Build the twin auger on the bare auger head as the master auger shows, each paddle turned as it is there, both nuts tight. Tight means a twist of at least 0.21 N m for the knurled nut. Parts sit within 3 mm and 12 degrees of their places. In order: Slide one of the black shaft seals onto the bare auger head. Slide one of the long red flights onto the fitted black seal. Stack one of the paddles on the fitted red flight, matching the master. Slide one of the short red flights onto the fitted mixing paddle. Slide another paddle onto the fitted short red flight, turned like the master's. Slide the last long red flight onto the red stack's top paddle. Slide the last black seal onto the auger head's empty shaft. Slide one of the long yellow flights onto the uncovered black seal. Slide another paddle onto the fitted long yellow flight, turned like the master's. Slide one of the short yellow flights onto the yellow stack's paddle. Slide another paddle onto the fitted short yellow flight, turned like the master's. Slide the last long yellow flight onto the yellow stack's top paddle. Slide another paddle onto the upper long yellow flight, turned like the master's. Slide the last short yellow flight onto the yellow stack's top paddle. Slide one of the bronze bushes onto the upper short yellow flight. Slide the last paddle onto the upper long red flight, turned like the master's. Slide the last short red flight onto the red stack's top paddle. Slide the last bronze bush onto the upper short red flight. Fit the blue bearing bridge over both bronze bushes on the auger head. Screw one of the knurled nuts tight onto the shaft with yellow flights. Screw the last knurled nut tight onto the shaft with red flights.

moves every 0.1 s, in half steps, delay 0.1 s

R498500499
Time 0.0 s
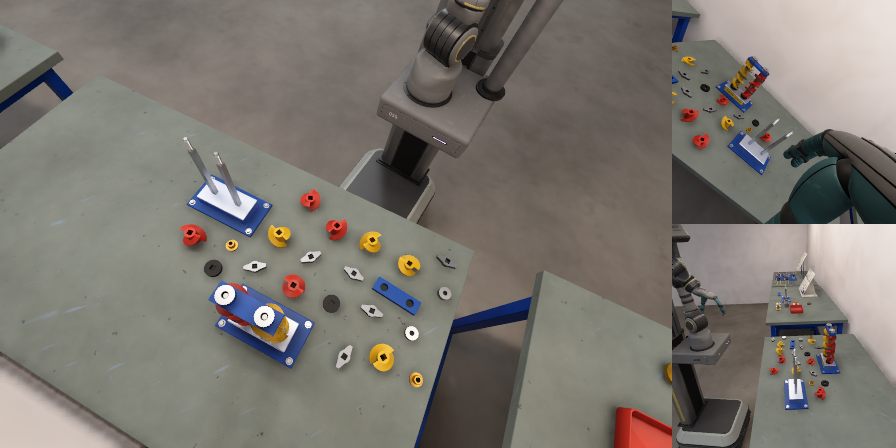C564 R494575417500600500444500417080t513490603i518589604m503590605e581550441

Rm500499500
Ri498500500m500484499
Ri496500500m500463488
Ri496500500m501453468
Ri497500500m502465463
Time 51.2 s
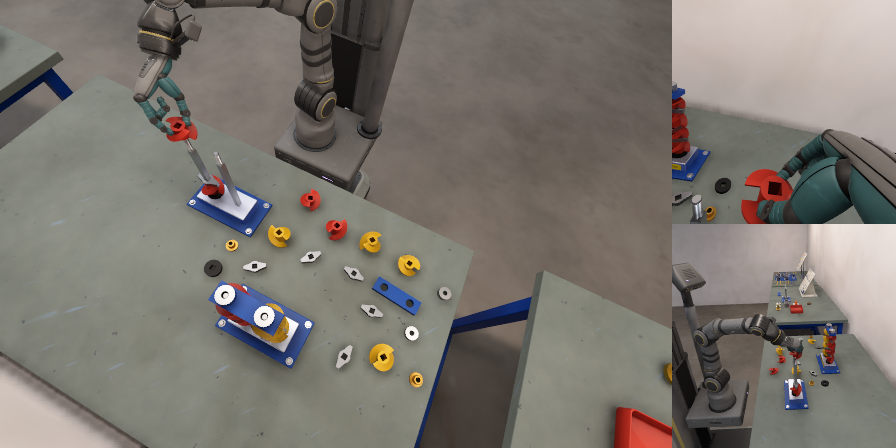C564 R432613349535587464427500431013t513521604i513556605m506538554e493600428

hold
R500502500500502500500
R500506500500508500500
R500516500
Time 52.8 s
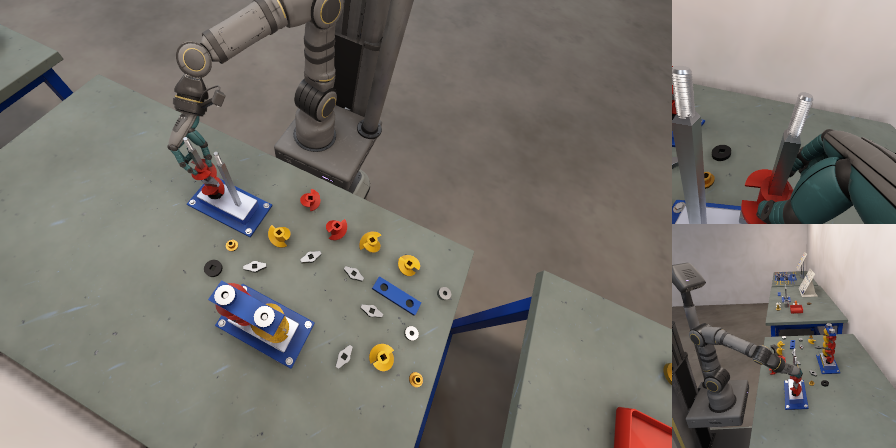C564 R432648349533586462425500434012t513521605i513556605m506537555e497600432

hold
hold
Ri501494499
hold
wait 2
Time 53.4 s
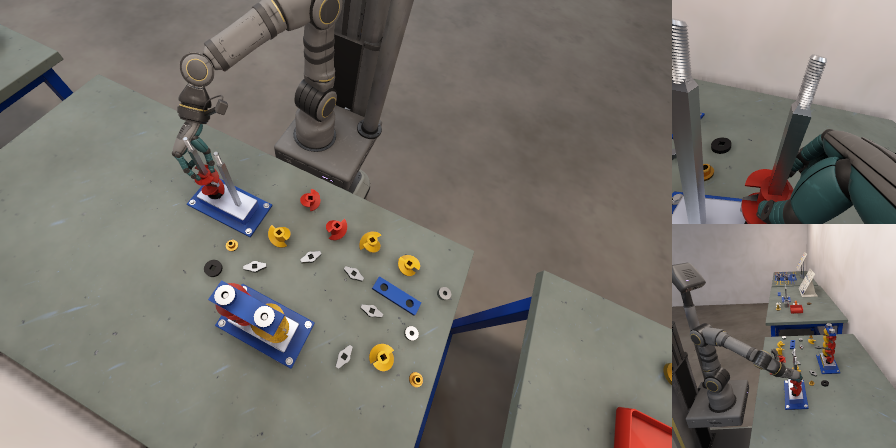C564 R432652349533587462425500434013t513521605i513556605m506538555e496600432

hold
R501502498
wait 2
Ri501494498m500500501
Rt500507498i501492498
Rt500509498i501491498m500500499
R498502499t500505499i501495499
Rt500502500i500498500m500500499
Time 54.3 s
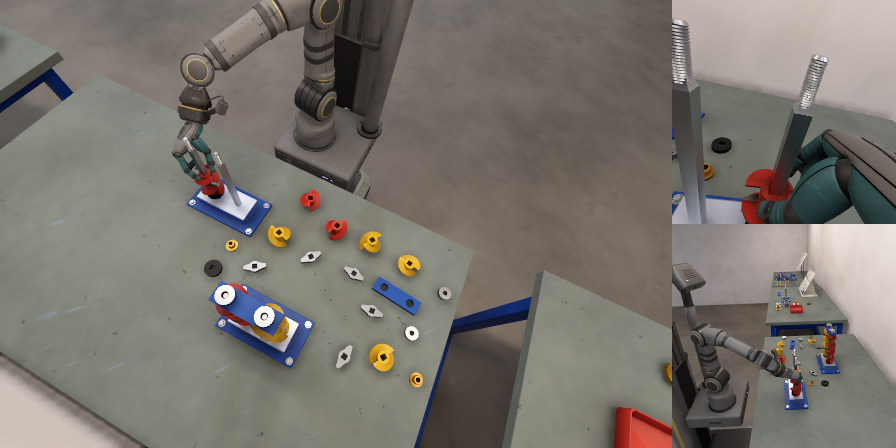C564 R432652349533587462425500434012t513521604i513556605m506538555e496600432

Rt500499500i500501500m500500501
Rt500499500i500501500
R498498499t500498500i500502500
R490482509t500497500i500503500
R479460524t500494500i500506500m500500501
R457442548t499490500i500511500m500499504
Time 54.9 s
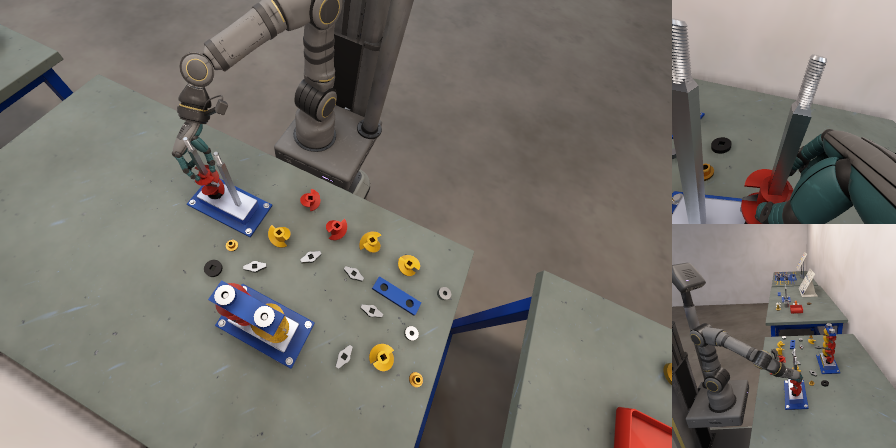C564 R432652349533587463425500434016t514519605i513559605m506538555e496600432

R443430564500502500500t499486500i500515500m499500505
R455406548500504500500t499483500i500517500m499500505
R486380516500506500500m500500503
R525372471500510500500
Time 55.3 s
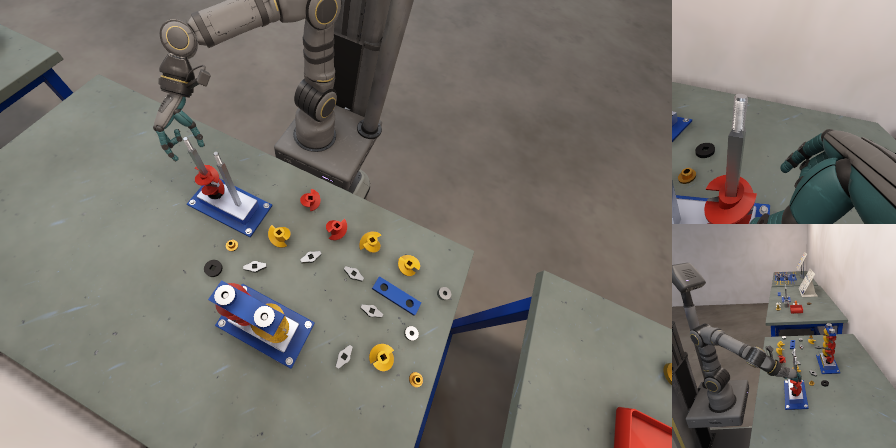C564 R424640359533587462424500435038t512505605i513575606m505537560e496600432

R553382441500514500500m500500501
R574404414500520500500i500501500
R585424399500524500500
R592446391500526500500
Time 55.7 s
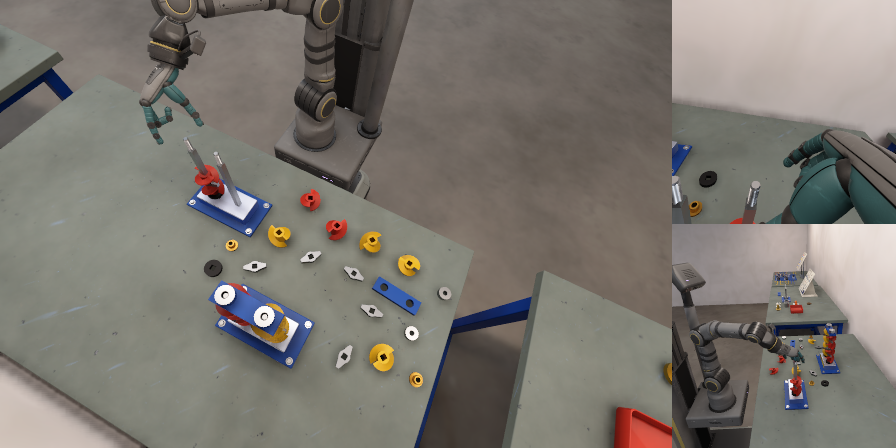C564 R431619351529587460419500441049t512497605i513581606m505537562e497600432

R596466388498526499500
R594498387498528499500
R588532391498530499500
R572574405498528499500
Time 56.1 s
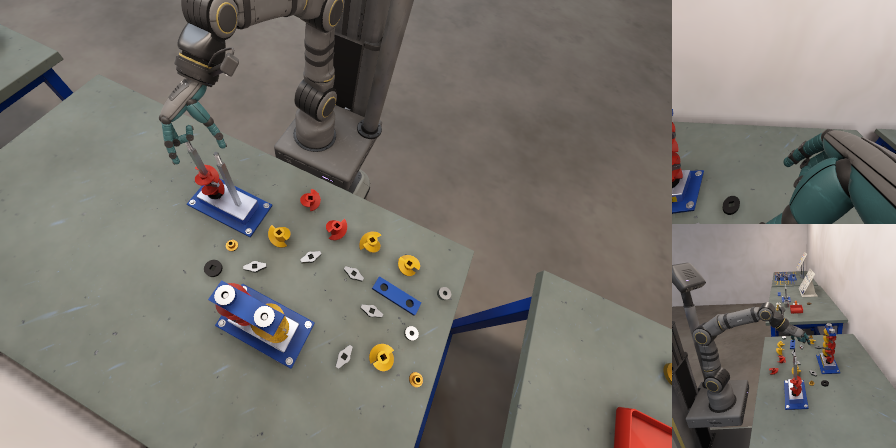C564 R447612331523587456411501455049t512497605i513581606m505537562e497600428

R555606424497526501500
R537632445497524501500
R525644460500522500500
R515652469500520500500
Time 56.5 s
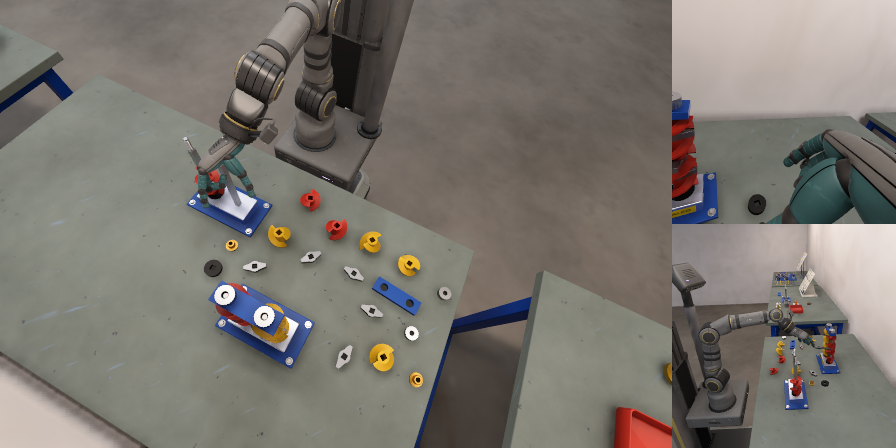C564 R458628316514587452404500471049t512497605i513581606m505537562e496600424

R509652476500518500500
R507650479498514499500
R506640483498512499500
R504614489500510500500
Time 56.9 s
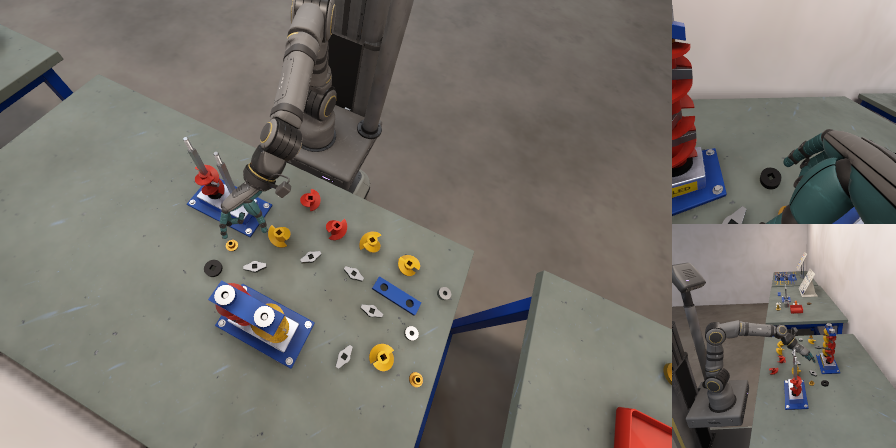C564 R460655311509587451402500481049t512497605i513581606m505537562e493600418

R502582494
R499544497
R497520501
hold
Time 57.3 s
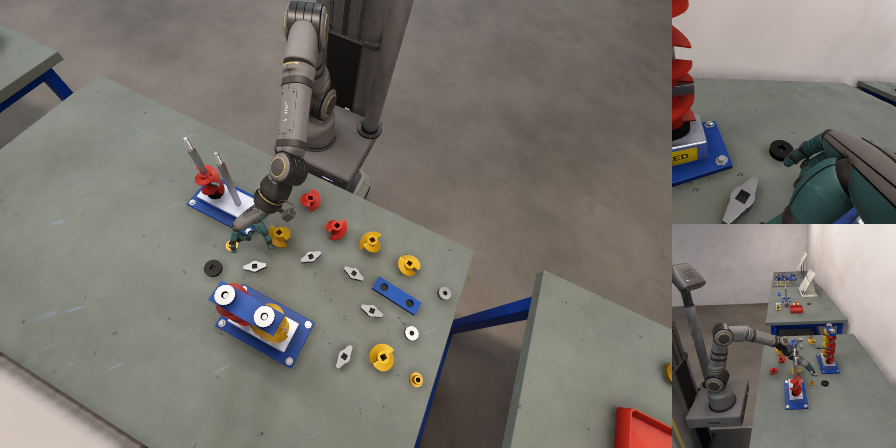C564 R461672310507587451401500485049t512497605i513581606m505537562e490602411

hold
R500498500
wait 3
R498498499
hold
hold
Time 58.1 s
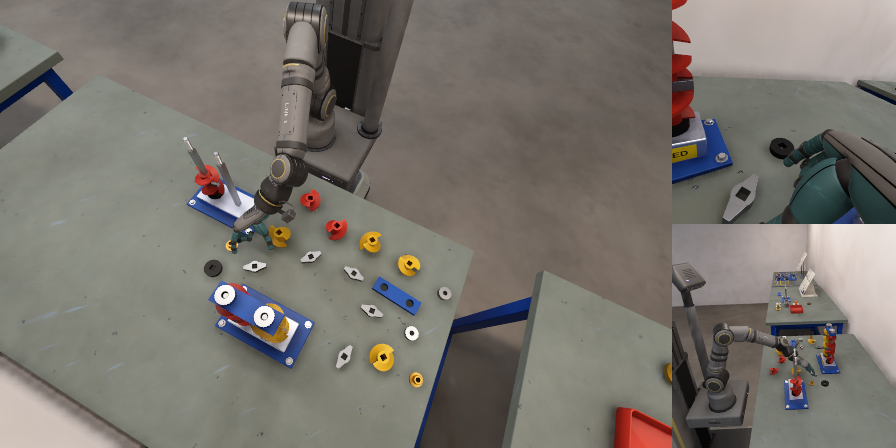C564 R461672310507587451401499486049t512497605i513581606m505537562e490602411

hold
R502508484
R503520467
R505532457
R505538462
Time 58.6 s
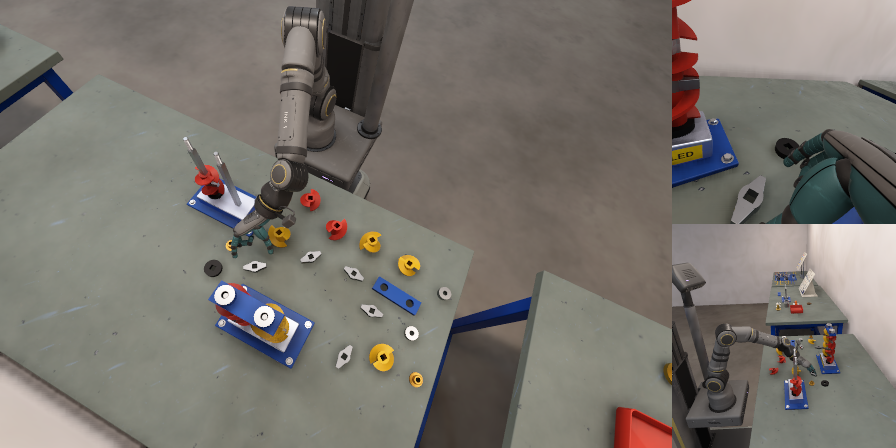C564 R462674306507587451401500486049t512497605i513581606m505537562e489603408

R503538474498500499500
R502536488
R499522497
hold
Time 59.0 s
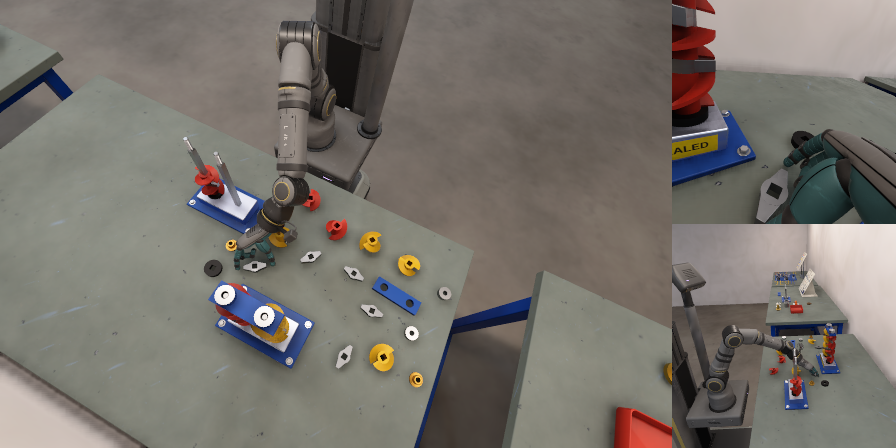C564 R462681302507586450401500486049t512497605i513581606m505537562e487606401

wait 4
R498500499
hold
hold
R497500501t500504500i500496500
hold
Rt500504500i500496500
Rt500504500i500497500
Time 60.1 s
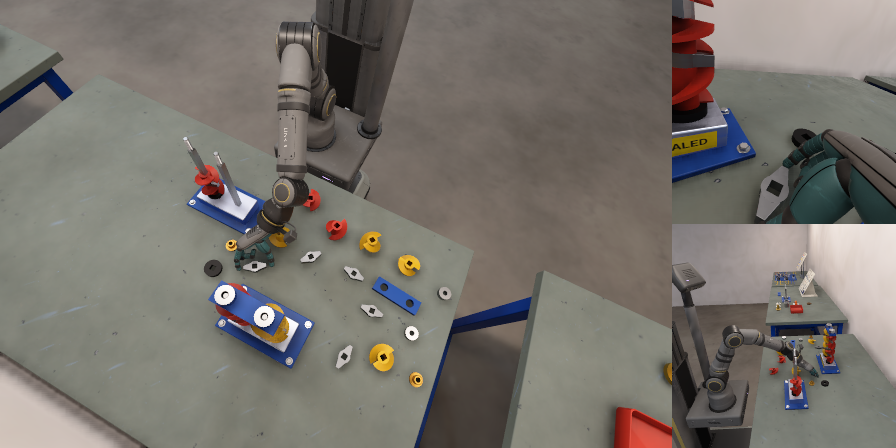C564 R462681302507586450401500486044t513500605i513577606m505537562e487606401

Rt500504500i500497500
Rt500504500i500497500
Rt500504500i500497500
Ri500497500
Rt500503500i500496500
Rt499503500i500501500
Rt499501500i500499500
Rt500506500i501494500m500500499
Rt500510500i501488500m500500497
Rt500512499i501488499
R500488500t500513499i500488499m500500497
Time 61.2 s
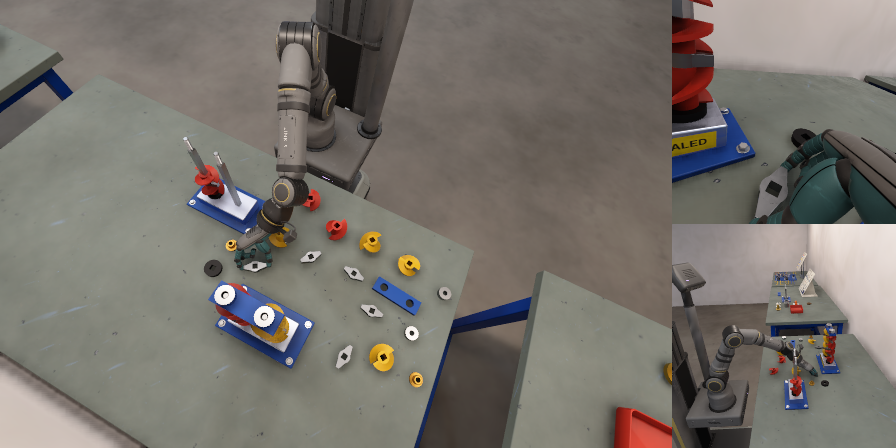C564 R462681302507586450401500486035t513506605i513571606m505537560e487606401

R497466501m500500497
R494432504500496500500
R488400510500490500500i501488499m500500497
R481378519501484498500
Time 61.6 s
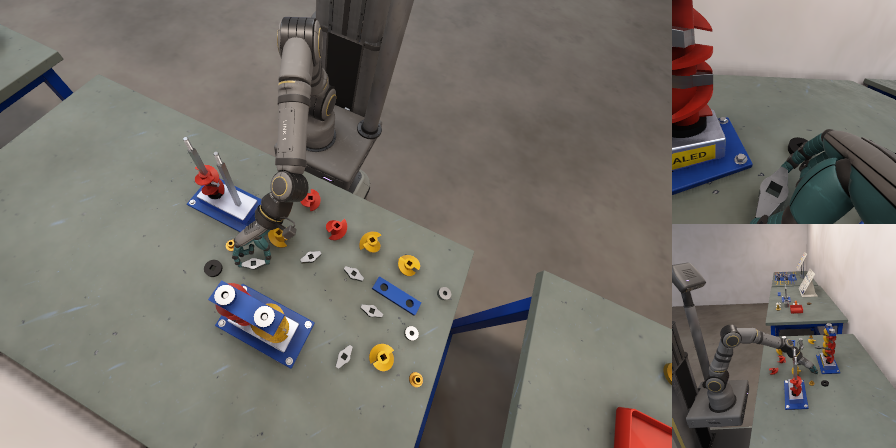C564 R461672303508587451401500484034t513507605i512571605m505537556e488604406

R475368527501478498500
R471364532500474500500m500500498
R470364536500470500500
R467366539500468500500
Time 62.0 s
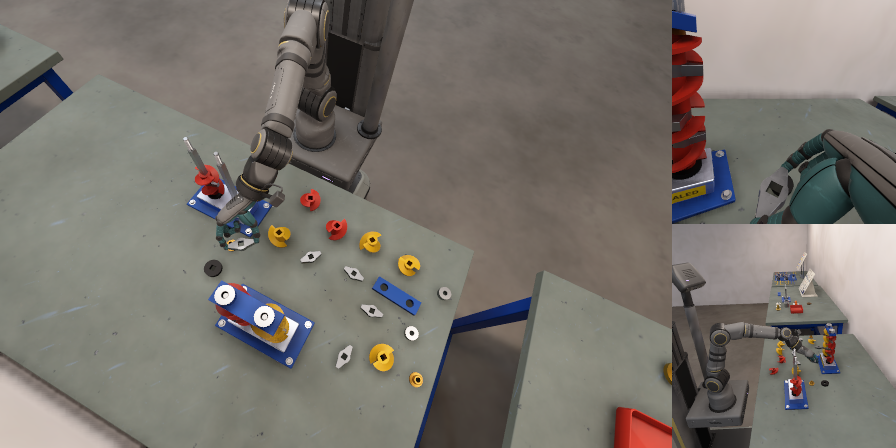C564 R458651307514586452404500472034t513507605i512571605m505537554e491601414

R465368543500466500500
R463374548500464500500
R463380557500462500500
R457396567502458501500
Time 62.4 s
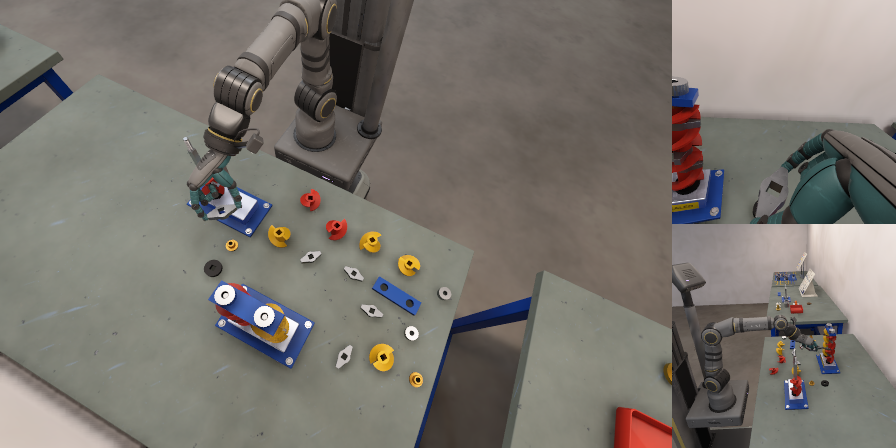C564 R452628315524586456412500453034t513507605i512571605m505537554e494600421

R450416580502454501500
R442442590500450500500
R436464596500448500500
R433484597501448498500
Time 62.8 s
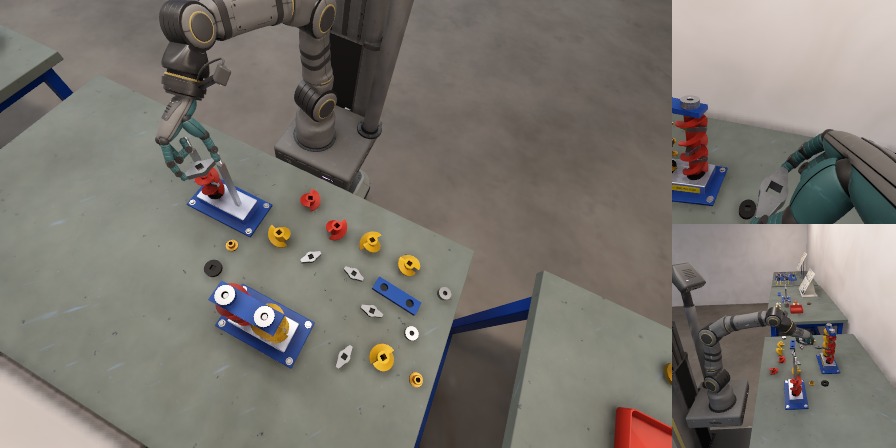C564 R444614330534587464428500431034t513507605i512571605m505537554e493600423

R434498595501450498500
R444514580501458498500
R461528556501470498500
R478532530503484499500
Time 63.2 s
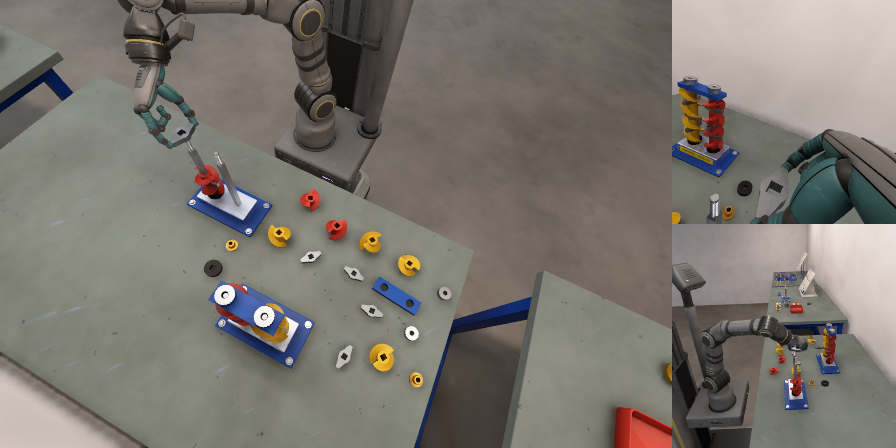C564 R434613346543587475450499413034t513507605i512571605m505537554e487601422

R491522514
hold
hold
R498500499
hold
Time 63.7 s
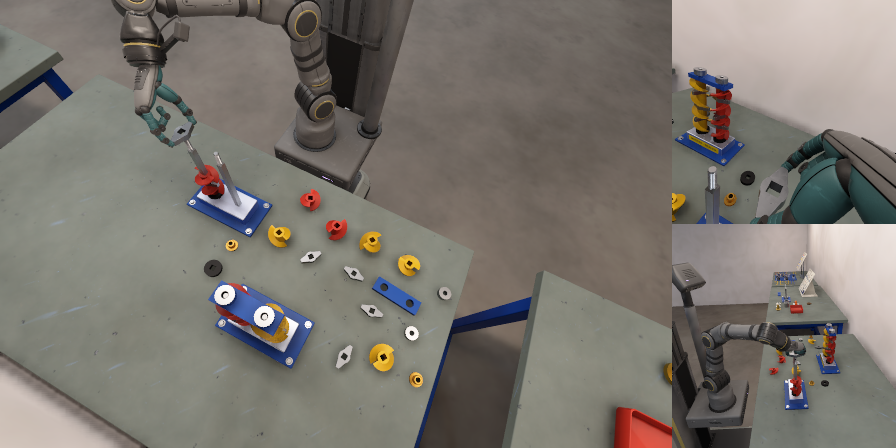C564 R432617349545587477454500411034t513507605i512571605m505537554e485601422

R498500499500498500500
R498502499
R498518499
R500536500
R501552498
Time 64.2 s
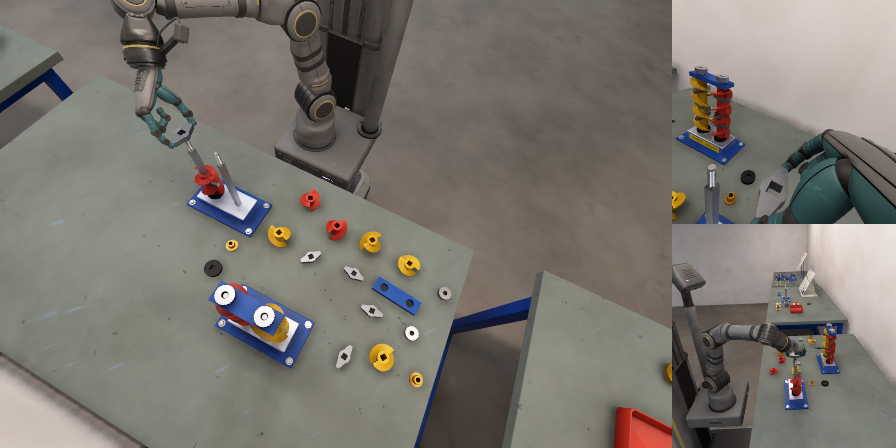C564 R432619349545587478455500411034t513507605i512571605m505537554e485601422

R501558498500498500500
R499564497
R498572499
R498588499
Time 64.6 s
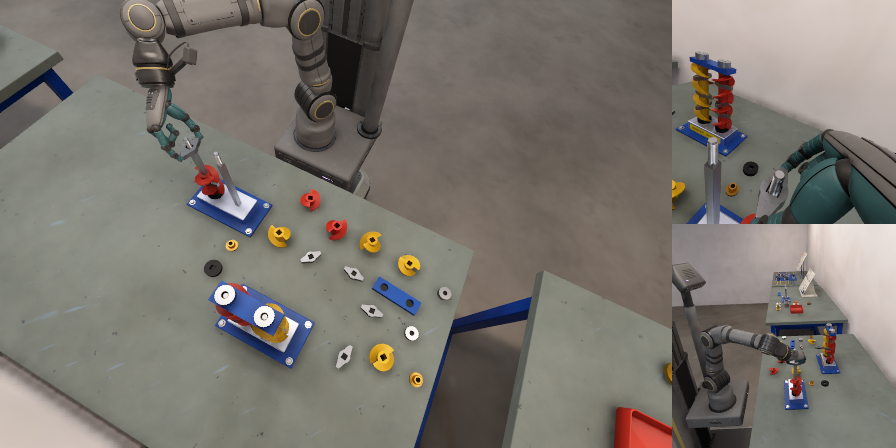C564 R432629349545586478456500410034t513507605i512570605m505537554e487601423

R498602499
R500592500
R500570500
R500538500
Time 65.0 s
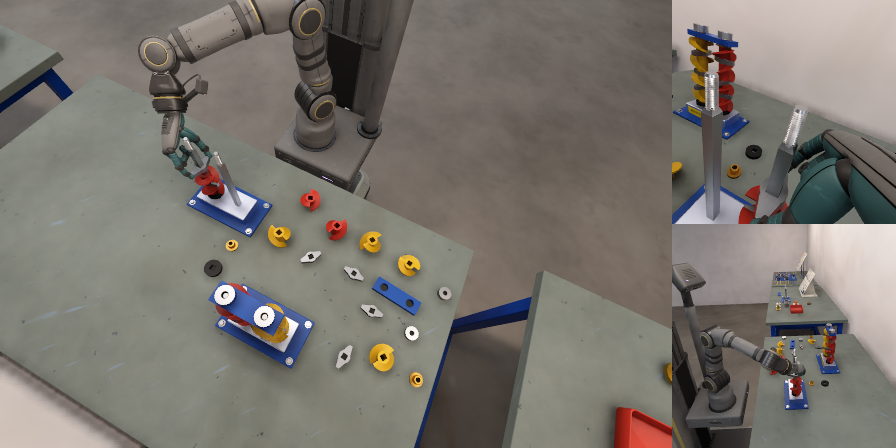C564 R432647349545586478456500410034t513507604i512570605m505537554e487600423

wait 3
Rt501507500i501494500
Rt500499500i500499500
Ri500501500
R498498499t500498500i500501500
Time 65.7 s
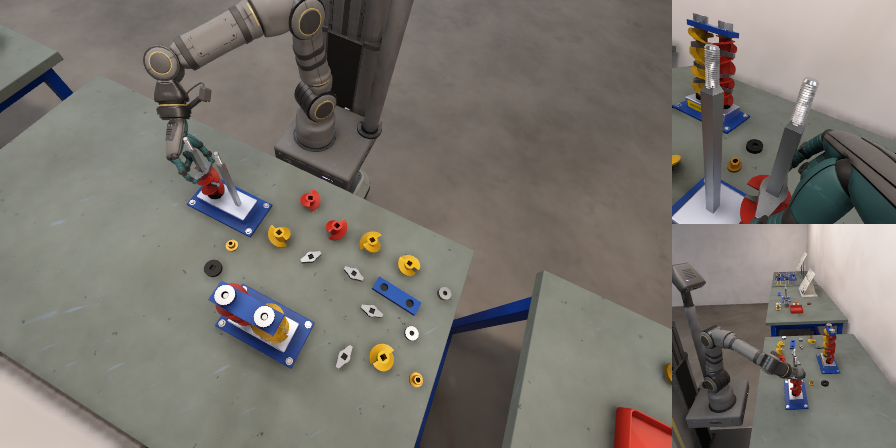C564 R432649349545587478456500410036t513505604i513572605m505537554e487600423

R488480504t500498500i500502500
R472460513t500497500i500503500
R444444527500498500500t500494500i500507500m500499503
R431436533500496500500t500495500m500500505
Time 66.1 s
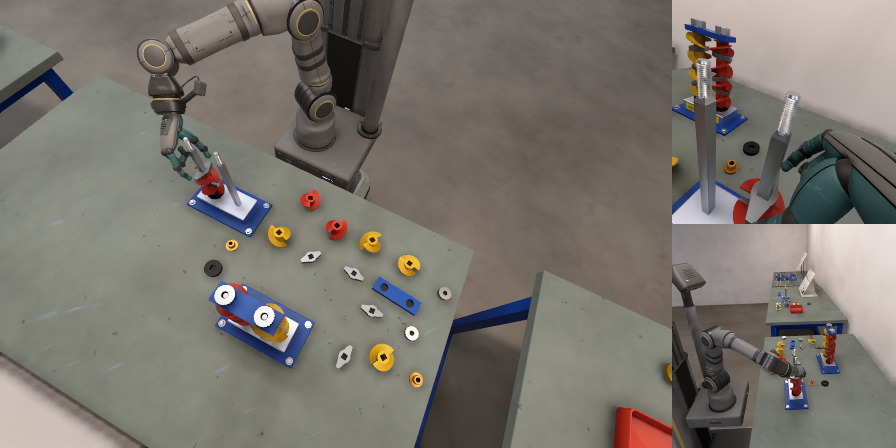C564 R429645350545587478456500410040t513503605i513574605m505537554e486601423

R468424512500488500500t500497500m500500505
R528410482500480500500m500500505
R579404458500474500500m500500504
R600408451500472500500
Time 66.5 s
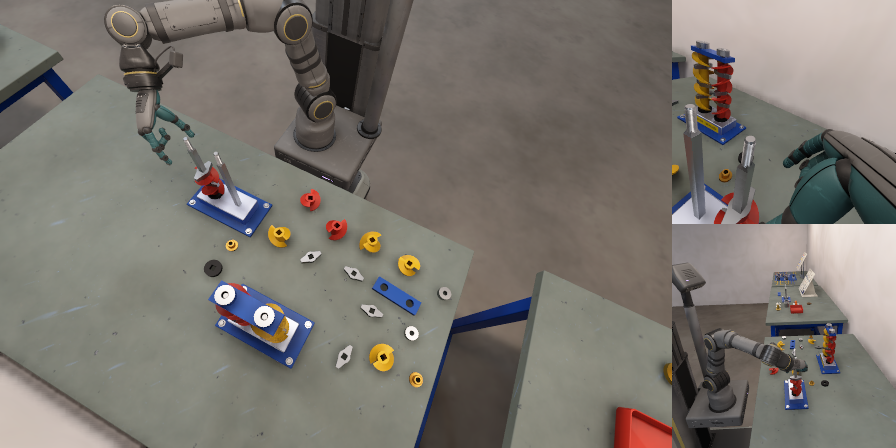C564 R426631351546587482464500407046t513499605i513579605m505536560e480602420

R611416451500472500500
R619428453498474499500m500500501
R629452461498476499500
R633482467499476497500
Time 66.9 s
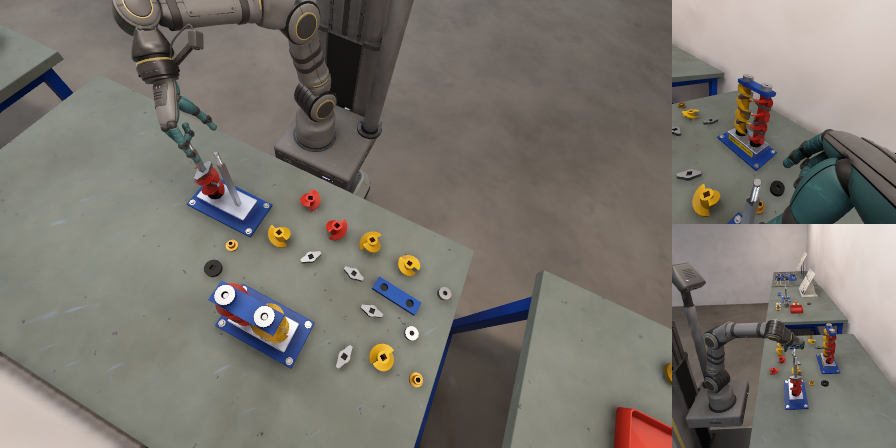C564 R446616343548587490479500402046t513499605i513579605m505537562e484601420

R630524470501474498500
R620560469501472498500
R608586465500470500500
R602596464500470500500
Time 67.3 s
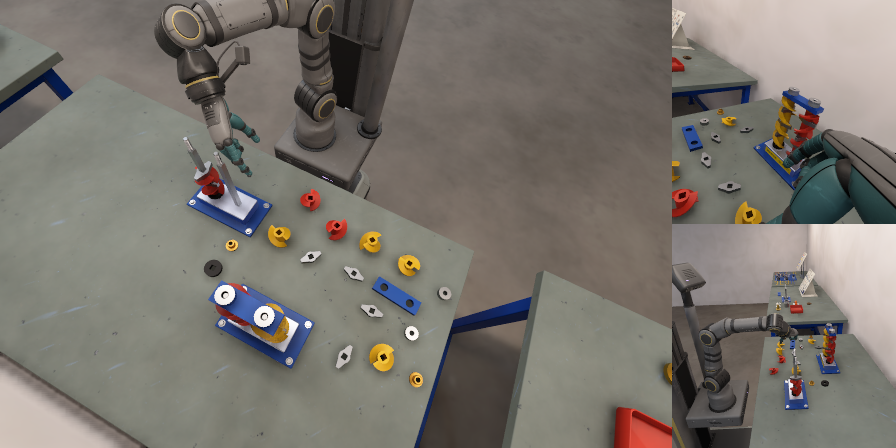C564 R469621338550587498495500400046t513499605i513579605m505537562e492600423

R596600462500470500500
R595602462500470500500
R593604461500468500500
R591606460500468500500
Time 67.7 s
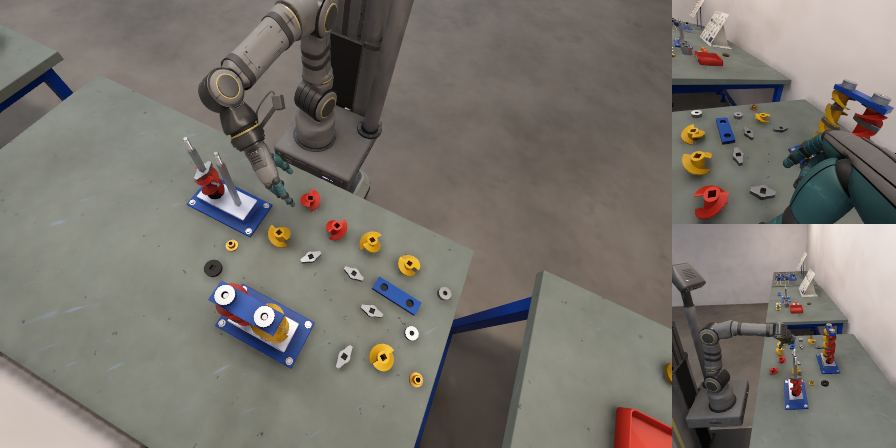C564 R487639331549587507514500401046t513499605i513579605m505537562e494600423

R586604463500470500500
R575600468500474500500
R555586477498482499500
R533568486498490499500
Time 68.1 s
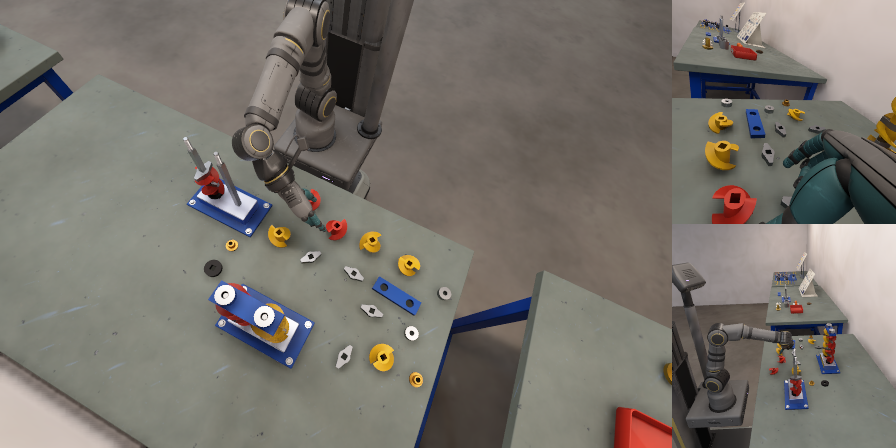C564 R501658325547587517532501405046t513499605i513579605m505537562e490601416

R513538494
R503516499
hold
hold
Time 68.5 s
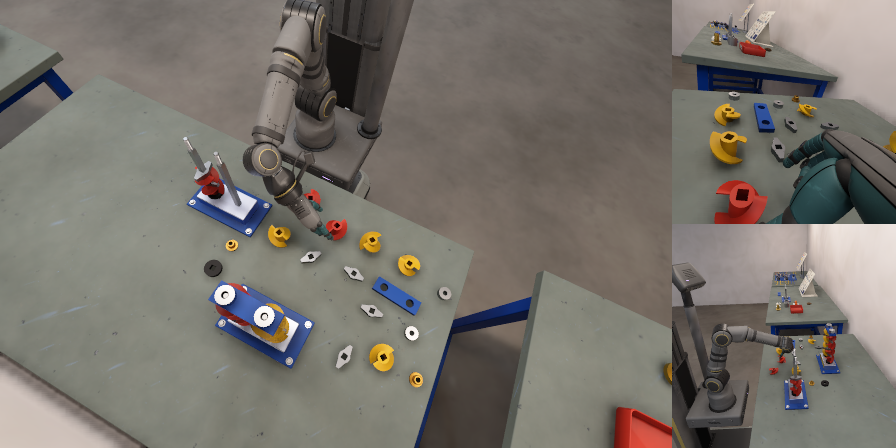C564 R504664324547587517535500406046t513499605i513579605m505537562e489602412

hold
R515508505t500505500i500495500
R530520511t500511500i500489500
R541532515t500511500i500489500
R535538515t500501500i500499500
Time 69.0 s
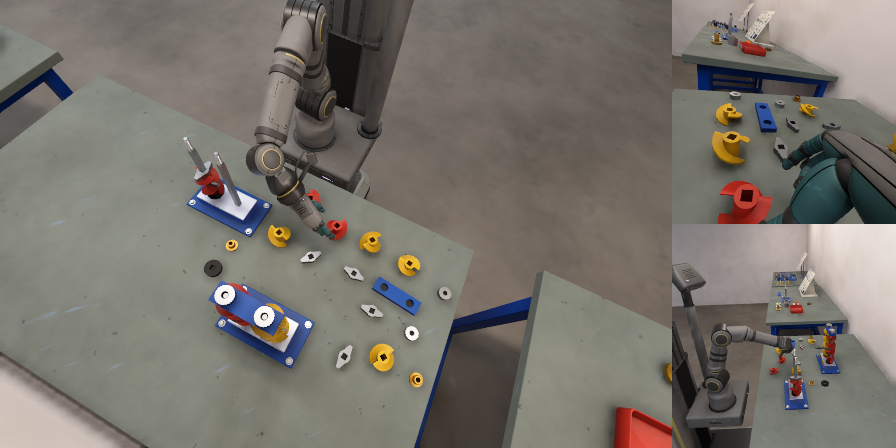C564 R507666325547587517534500406039t513503605i513574606m505537562e490602413

R524538511t500505500i500496500m500500499
R511534506t500502500m500500501
R502522501m500500501
Rm500500501
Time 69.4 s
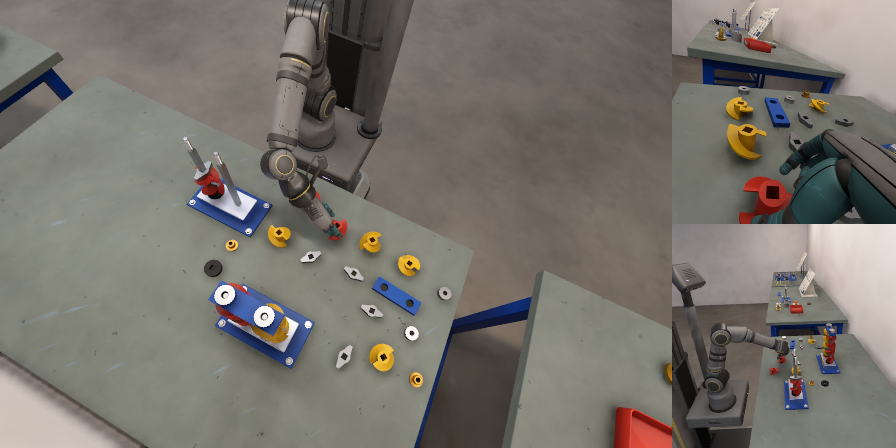C564 R512672327547587517534500406029t513510605i513568606m505537562e490602413

Rt500506499i500494499m500500499
Rt500501500i500500499m500500499
Rt500501500i500501500
Rt500502500i500498500
Rt500505500
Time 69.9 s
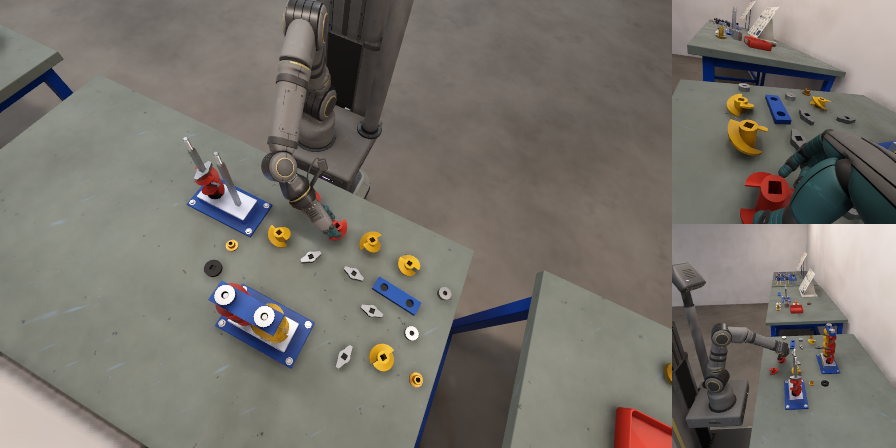C564 R512674327547587517534500406025t513513604i513565605m505537562e490602413

Ri500496500
Rt500504500i500496500
Rt500504500
Rt500504500i500496500
Rt500504500i500496500
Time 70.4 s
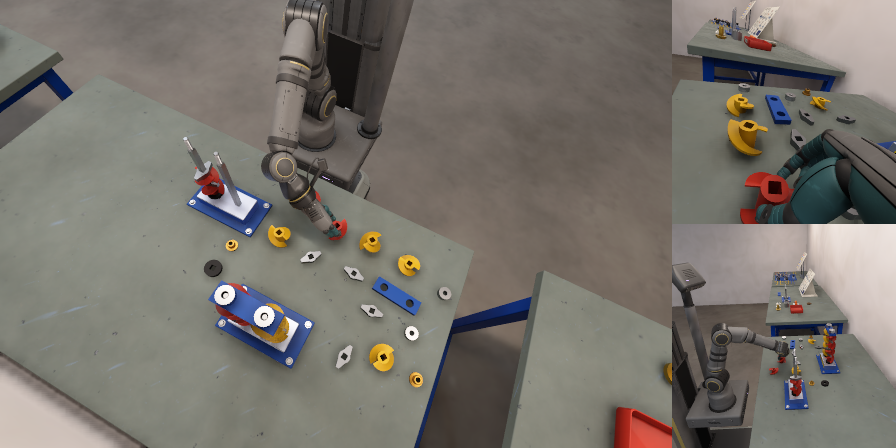C564 R512674327547587517534500406016t513519604i513559605m505536562e490602413

Rt500504500i500496500
Rt500504500i500498500
Rt500503499i500498499
Rt500507498i501493498m500500498
Rt501511497i502488497m500500497
R498496499
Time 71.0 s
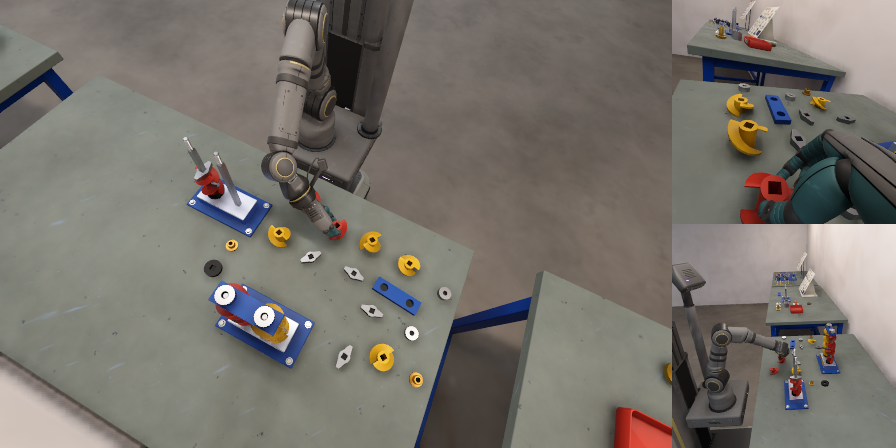C564 R512674327547587517534500406012t513522604i513557605m505537561e490602413

R497474501t501511497m500500497
R491446501500502500500
R472416507500512500500m500500497
R450398514500520500500i501489497
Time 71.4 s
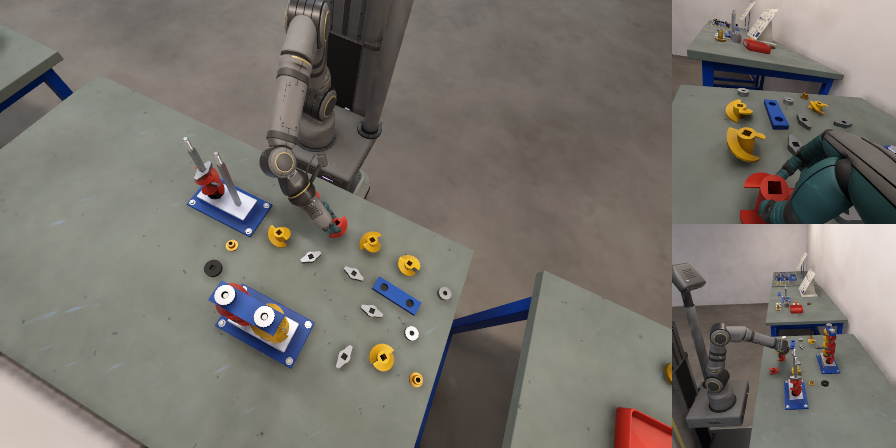C564 R511668327547587517534500406011t513523604i514556605m505537558e491601414

R429388521500530500500
R417388525501534498500m500500498
R408388524501538498500
R408390526501538498500
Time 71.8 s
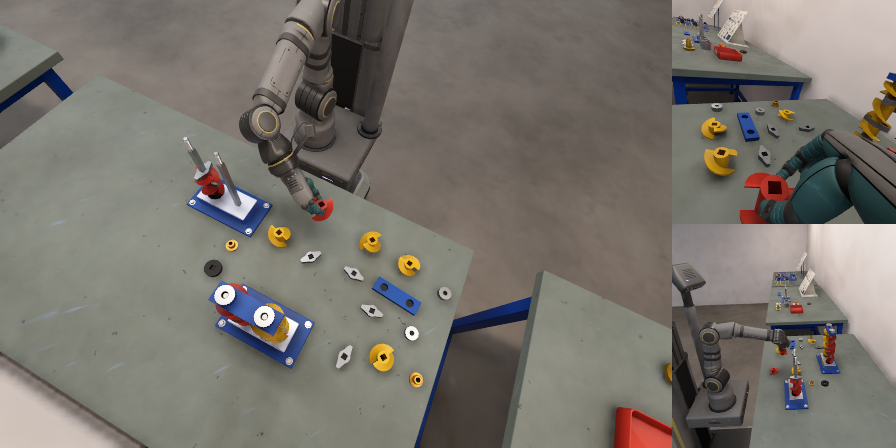C564 R497647331550586506513500401011t513523604i513556605m505537555e497600426

R408390526502538501500m500501498
R410390527502538501500
R410390527500540500500
R410392527500540500500
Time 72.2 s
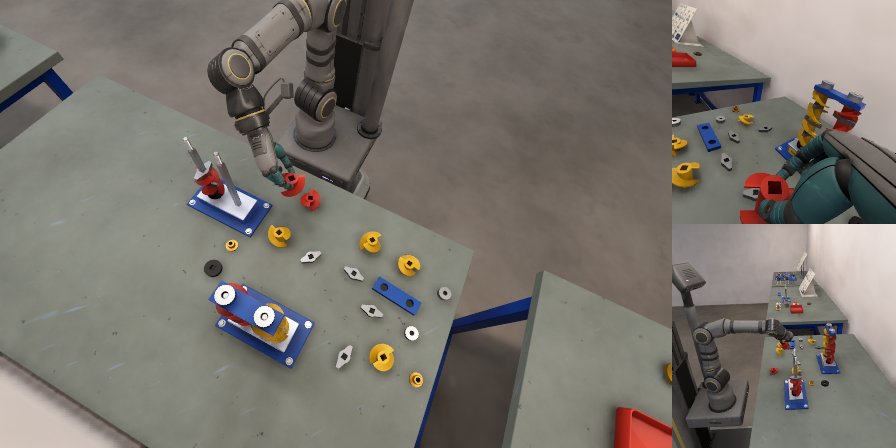C564 R481627335550587495489500401011t513523604i513556605m505538553e499600429

R411396530500544500500
R412402532500546500500
R412422538500554500500
R409444541500558500500
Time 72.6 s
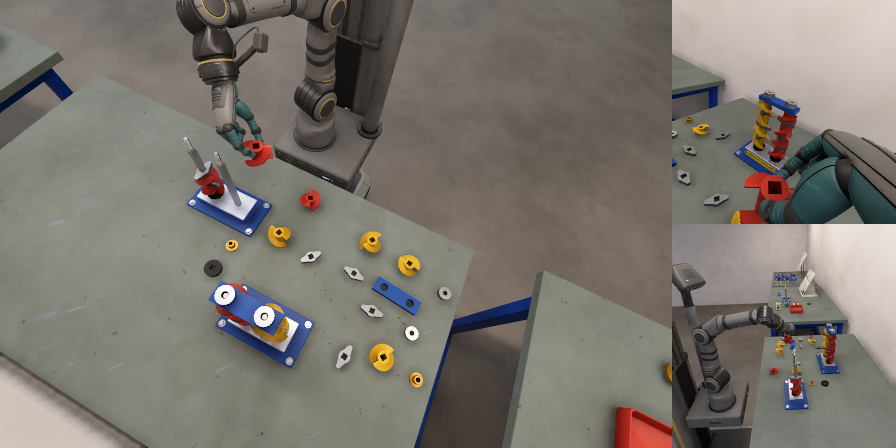C564 R467611340547587483466500406011t513523604i513556605m505538553e499600429

R395468539500560500500
R382484534500556500500
R375496529500550500500
R381504523500544500500
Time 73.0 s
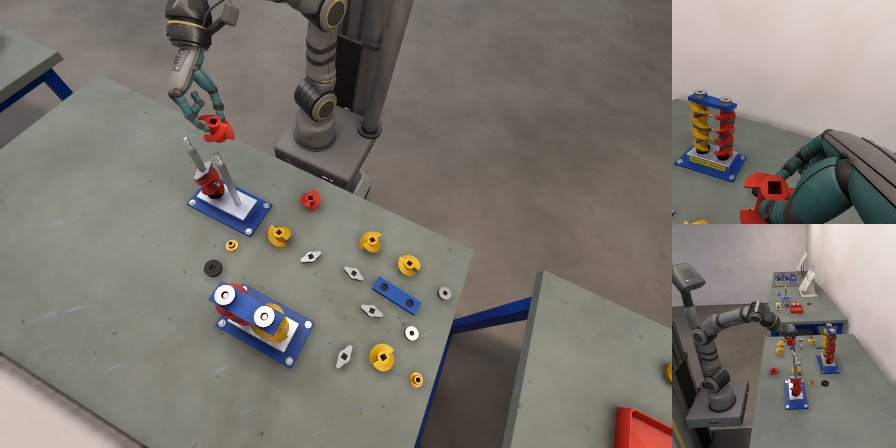C564 R445605347537586466432500426011t513523604i513556605m505538553e498600429

R407516517500532500500
R439528510500520500500
R471524504
R489514500501504503500
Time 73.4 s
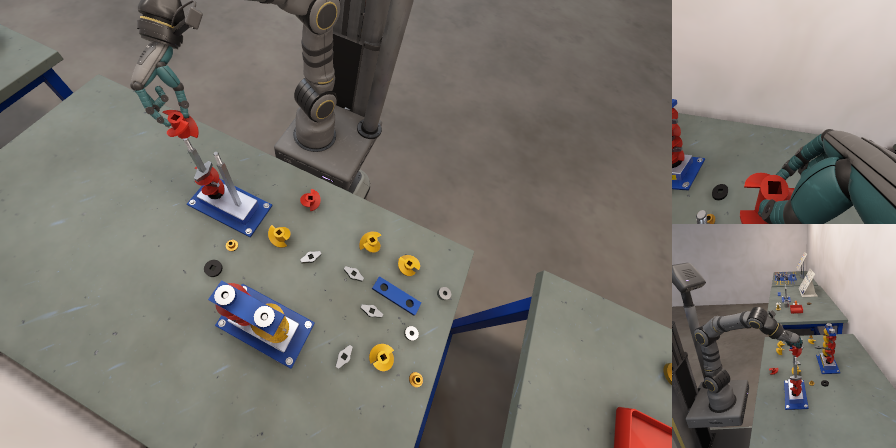C564 R432608349532586461422501437011t513523604i513556605m505538553e495600427

hold
hold
R500500500500500500500
hold
R500504500500506500500
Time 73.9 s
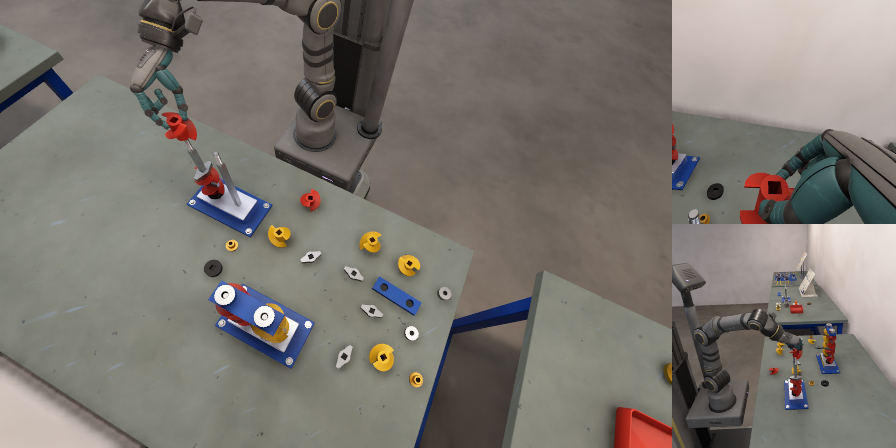C564 R432609349531587461421500438011t513523604i513556605m505538553e495600428

R500510500500510500500
R502524501500510500500
R500536500
R498548499e518500502
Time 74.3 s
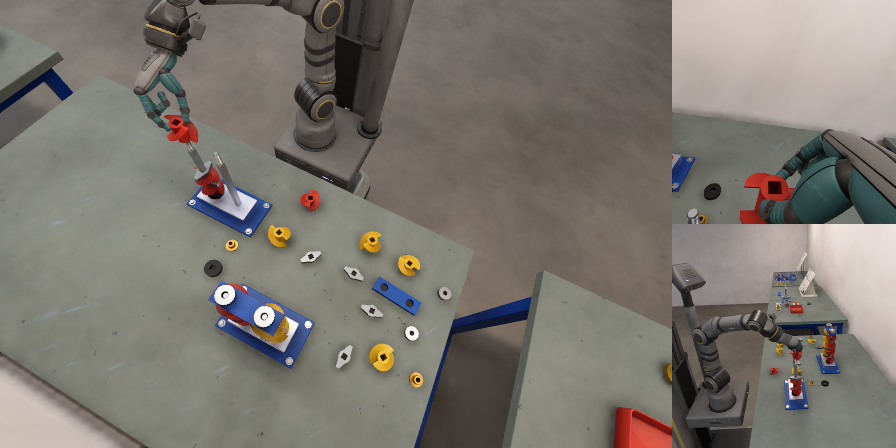C564 R432612349529587459419500442011t513523604i513556605m505538553e497600429

R498552499t502510498
R498558499
R500564500
R500578500
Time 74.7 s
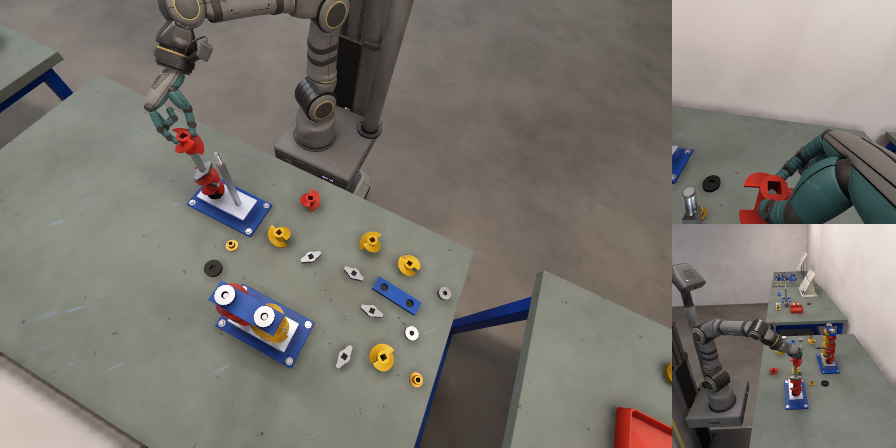C564 R432622349529587459418500442012t514522604i513556605m505538553e500600430

R498588499
R498580499
R498560499
R498534499
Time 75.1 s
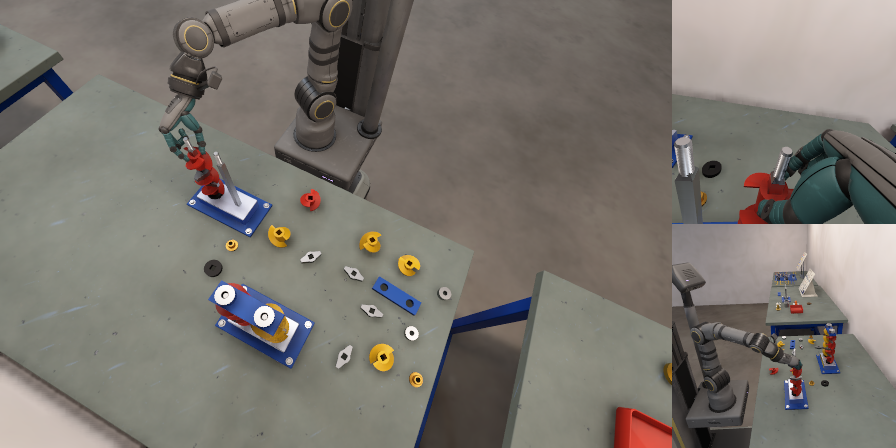C564 R432636349529587459418500442012t514522604i513556605m505538553e502600431

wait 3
Rt500506499i500495499
Rt499500500i500499500
Rt500499500i500501500
R497498501t500498500i500502500
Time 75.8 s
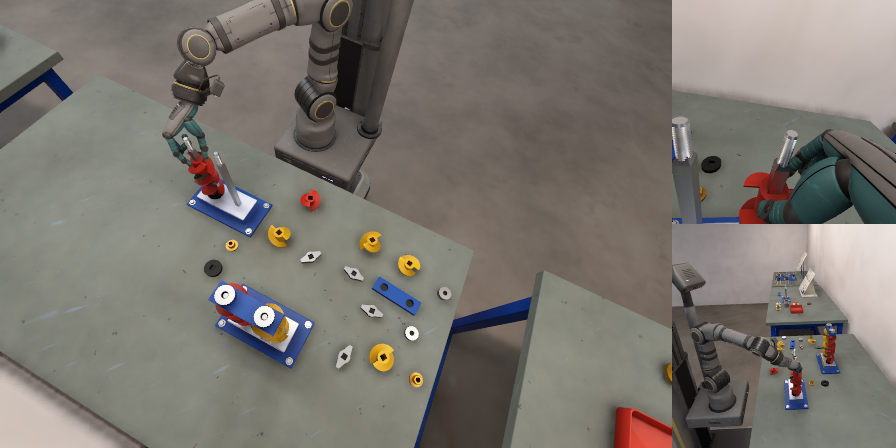C564 R432639349529587459418500442013t514521605i513557605m505538553e502600431

R492482510t500498500i500502500
R481462523t500497500i500503500
R460448547502498501500t500492500i500508500m500499503
R440448555505496504500t500487500i500514500m500499506
